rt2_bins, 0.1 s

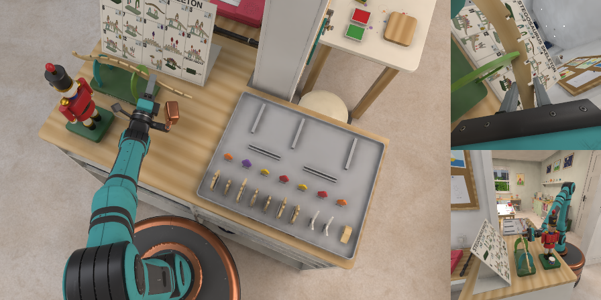R 610 265 136, 98 21 6, 1 -30 95, 30. Base. Camera 136 -189 1146, 32 13 -94, 39 -92 1

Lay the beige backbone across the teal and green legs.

0 129 128 127 128 128 128 255 128 128 128
